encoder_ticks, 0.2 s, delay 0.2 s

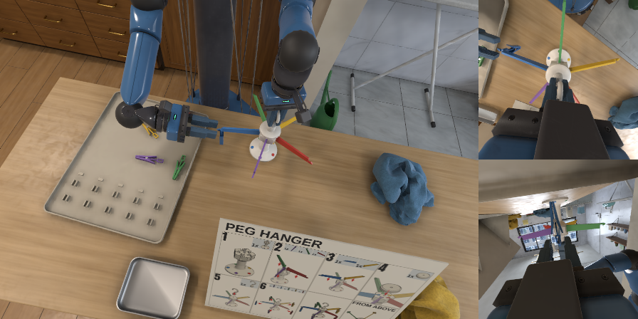R joints 21 1 67 79 -91 67, 447 -123 918, 28 94 -17, -96 28 -1, 25. L joints -24 17 94 0 -111 -160, 491 33 988, 0 0 -100, 7 100 0, 11. Torso joints 806. Camera 852 -205 1556, -41 19 -89, 24 97 9
2290,2062,2812,2947,1015,2812,25,1775,2238,3118,2048,788,225,11,806

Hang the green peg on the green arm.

2315,2038,2967,2752,1020,2730,25,1776,2240,3116,2049,788,349,0,806
